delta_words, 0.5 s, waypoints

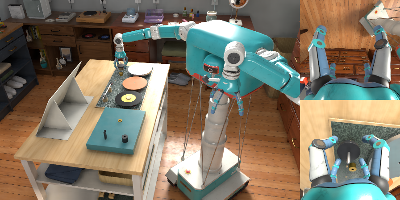R -248 983 1843, 0 100 0, 66 0 -75, 76, tips 0 -45 123, 45 0 123, 0 45 123, -45 0 123. L 278 631 845, 0 100 0, -60 0 80, 126, tips 0 73 123, 73 0 123, 0 -73 123, -73 0 123. Base. Camera 1026, -2 58 81, 100 3 0

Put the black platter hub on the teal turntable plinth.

R up 1 close 22t500512500i488500500m500488500r512500500 L right 0 B499500500
